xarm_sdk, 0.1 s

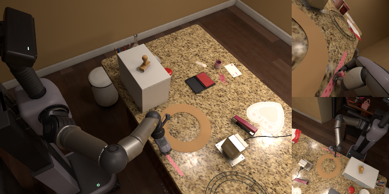R 442 -367 11, 0 0 -100, 2 -100 0, 0, tips 13 34 103, 14 46 103, 5 38 53, -8 36 47. Camera 166 -666 1026, 29 50 -82, 87 -49 0
arm.set_servo_cartesian([441.6, -366.7, 10.8, -180.0, 0.1, 0.9])
arm.set_gripper_position(0)
arm.move_thumb(13.5, 34.0, 102.6)
arm.move_index(13.9, 45.8, 103.4)
arm.move_middle(5.3, 37.6, 53.1)
arm.move_ring(-8.3, 36.5, 47.0)

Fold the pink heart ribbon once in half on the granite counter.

arm.set_servo_cartesian([441.3, -367.2, 18.9, -180.0, 0.2, 0.9])
arm.set_gripper_position(1)
arm.move_thumb(14.0, 44.9, 98.5)
arm.move_index(15.3, 34.9, 99.5)
arm.move_middle(5.2, 37.7, 53.1)
arm.move_ring(-8.3, 35.7, 47.6)
